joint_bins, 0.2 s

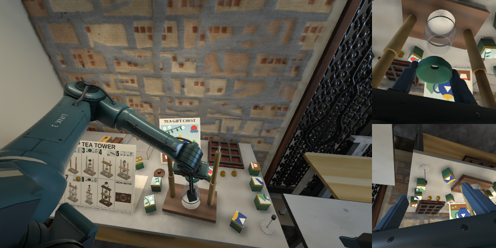R joints 100 77 -117 137 -109 50 -165, 360 -207 254, 31 35 -88, -76 65 0, 98. L joints 97 42 -120 123 53 -71 107, 436 180 208, 41 11 -90, -26 97 0, 58. Torso joints 489. Base. Head 27 33. Camera 109 41 676, 74 38 -55, 46 -89 0

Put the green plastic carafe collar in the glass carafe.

128 128 128 128 128 128 128 227 120 126 126 124 120 131 131 121 128 128 128 128 128 128
